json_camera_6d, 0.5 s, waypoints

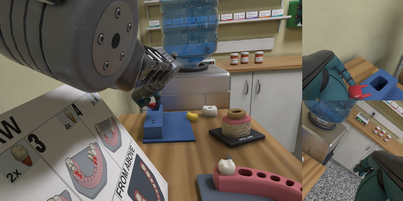R 433 -221 534, 8 95 29, 7 -30 95, 96, tips 15 -12 123, 21 106 124, 4 106 125, -13 107 122. L 4 14 711, 33 61 72, 88 7 -46, 14, tips 15 -27 124, 15 -67 126, 6 -45 64, -10 -42 57. Base. Camera 323, -8 -95 -29
{"right": {"position": [0.433, -0.221, 0.534], "rotation": [-0.995, 0.054, 0.087, 0.067, -0.297, 0.953], "gripper": 0.096, "thumb": [0.015, -0.012, 0.123], "index": [0.021, 0.106, 0.124], "middle": [0.004, 0.106, 0.125], "ring": [-0.013, 0.107, 0.122]}, "left": {"position": [0.004, 0.014, 0.711], "rotation": [0.331, -0.787, 0.520, 0.885, 0.067, -0.461], "gripper": 0.014, "thumb": [0.015, -0.027, 0.124], "index": [0.015, -0.067, 0.126], "middle": [0.006, -0.045, 0.064], "ring": [-0.010, -0.042, 0.057]}, "base": [0.000, 0.000, 0.000]}

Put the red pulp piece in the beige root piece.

{"right": {"position": [0.433, -0.221, 0.534], "rotation": [-0.995, 0.054, 0.087, 0.067, -0.296, 0.953], "gripper": 0.096, "thumb": [0.015, -0.012, 0.123], "index": [0.021, 0.106, 0.124], "middle": [0.004, 0.106, 0.125], "ring": [-0.013, 0.107, 0.122]}, "left": {"position": [0.045, -0.015, 0.680], "rotation": [0.794, -0.514, 0.326, 0.587, 0.506, -0.632], "gripper": 0.000, "thumb": [0.016, -0.033, 0.123], "index": [0.016, -0.060, 0.124], "middle": [0.006, -0.045, 0.064], "ring": [-0.010, -0.042, 0.057]}, "base": [0.000, 0.000, 0.000]}
